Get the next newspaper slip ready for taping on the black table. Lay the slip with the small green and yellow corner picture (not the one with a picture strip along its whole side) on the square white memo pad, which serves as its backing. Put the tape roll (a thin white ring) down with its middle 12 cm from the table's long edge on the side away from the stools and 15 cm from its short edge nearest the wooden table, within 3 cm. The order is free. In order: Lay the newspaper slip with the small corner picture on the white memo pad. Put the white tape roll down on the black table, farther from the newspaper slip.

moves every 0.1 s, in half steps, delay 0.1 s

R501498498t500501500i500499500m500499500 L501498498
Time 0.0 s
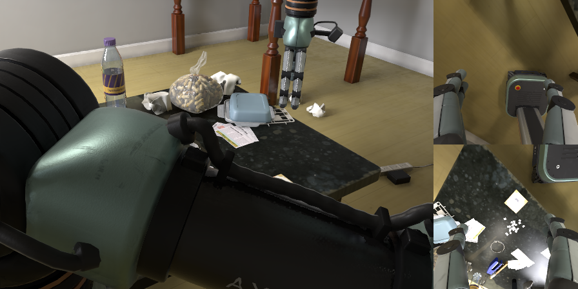C530 R540580450500600500478500402126t500425646i512574647m488574647e615495449 L475581288500600500522500598126t500575645i512426647m488426647e551536270

R490496492500502500500t500509500i500491500m500491500
R470492483500508500500t500512500i500488500m500488500
R444488472500514500500t500511499i500489499m500489499
R420484462502518501500t500508499i500490499m500490499
R407482456502522501500t500506500i500489500m500489500
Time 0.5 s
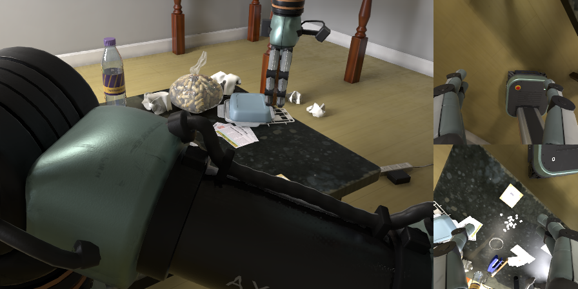C530 R531579446500600499471500404105t500438645i512560647m488560647e612505443 L475580288500600500522500598126t500575645i512426647m488426647e551535271

R404482452500524500500t500506500i500488500m500488500
R404482452500522500500t500506500i500489500m500489500
R406482453502522501500t500507500i500495500m500495500
R406482453502522501500t500508500i500496500m500496500
R408482454500522500500t500503500i500499500m500499500
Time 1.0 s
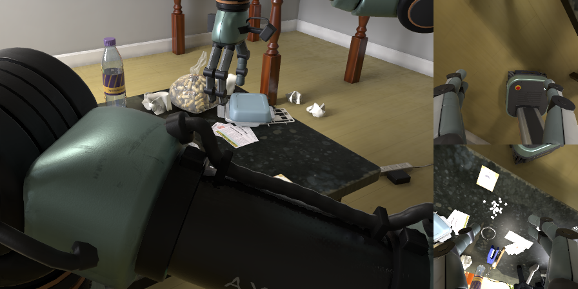C530 R505575433500600500451500413081t500448646i512546647m488546647e585527421 L475581288500600500522500598126t500575645i512426647m488426647e551535271

R408482454499522502500t500503500i500493500m500493500
R406482453501522503500i500499500m500499500
R406482455502524501500t500503500i500498500m500498500
R407482456500524500500t500511500i500494500m500494500
R406480455499522502500t500503500i500502500m500502500
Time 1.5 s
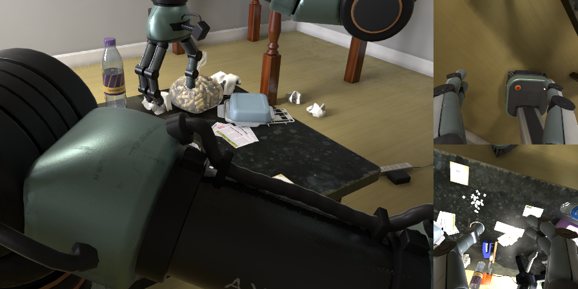C530 R479570421500600500433500426072t500453646i512542647m488542647e557527403 L475581288500600500522500598126t500575645i512426647m488426647e551536271

R406480453501522503500
R408482454501522503500t500497500
R409482456499522502500
R418484461499520502500
R436486470501516503500
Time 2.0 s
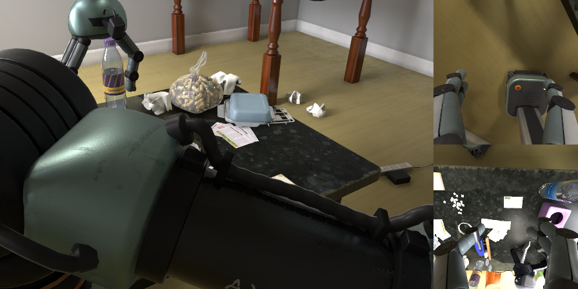C530 R453566409500600499419499441072t500455646i512544647m488544647e533513394 L475581288500600500522500598126t500575645i512426647m488426647e551536271

R462490481499510502500
R486494491
hold
hold
hold
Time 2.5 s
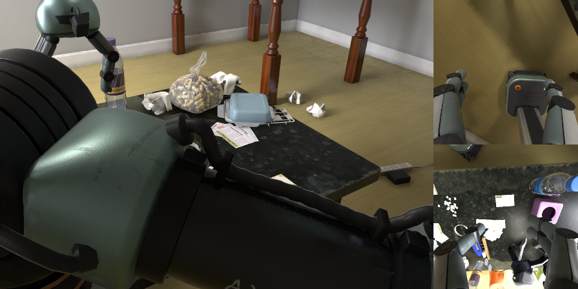C530 R445565405499600499416499446072t500455646i512544647m488544647e525503392 L475581288500600500522500598126t500575645i512426647m488426647e551536270

hold
hold
R504496501
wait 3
R503500499 L502502501
R503506499e496506499 L502508501e497510501
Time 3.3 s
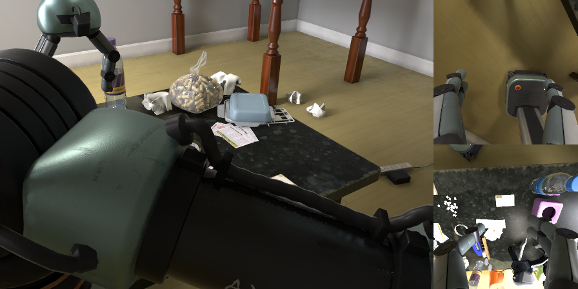C530 R446565406499600499416499446072t500455646i512544647m488544647e525504393 L475581288500600500522500598126t500575645i512426647m488426647e551536270

R503518499e496516499 L502518501e498520499
R502526501e496526499 L502528501e498530499
R502534501e496532501 L502536501e498536499
R502542501e497536501 L501542498e498540499
R503548499e496538499 L501548498e498542499
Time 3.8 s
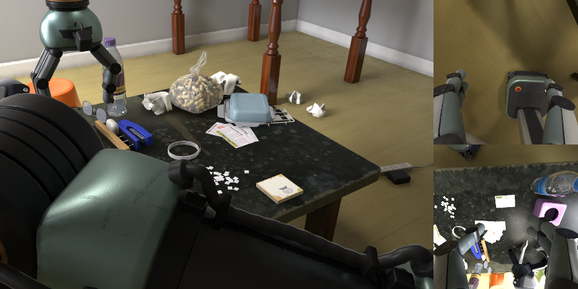C530 R446571406499600499416499446072t500455646i512544647m488544647e525510393 L475587288500600500522500598126t500575645i512426647m488426647e552541271

R503544499e496536499 L500544500e498540499
R503538499e496534499 L502538501e500538500
R502534501e498534499 L502534501e497538501
R502534501e496536499 L502536501e497540501
R502538501e496538499 L500538500e498542499
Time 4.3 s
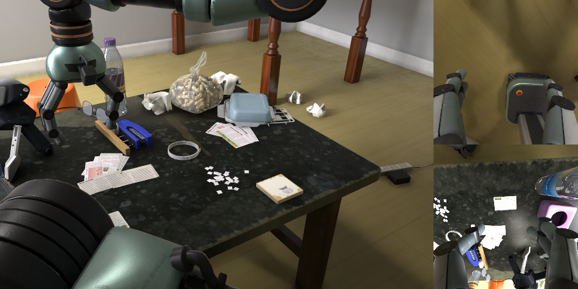C530 R446583405499600499416499446072t500455646i512544647m488544647e525521393 L475600288500600500522500598126t500575645i512426647m488426647e552553270

R503540499e498538499 L500540500e498540499
R503540499e498536499 L503538499e498540499
R503536499e496536499 L503536499e498540499
R502536501e496536501 L502538501e498540499
R502536501e498536499 L500536500e497540501
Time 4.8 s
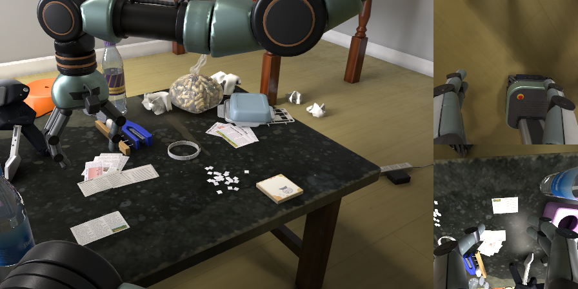C530 R446595405499600499416499446072t500455646i512544647m488544647e525532393 L475611288500600500522500598126t500575645i512426647m488426647e552564270

R502538501e498536499 L500538500e497540501
R503536499e498536499 L500536500e498540499
R503536499e498536499 L502536501e498540499
R502536501e496536499 L502538501e498540499
R502536501e496536499 L502538501e498540499
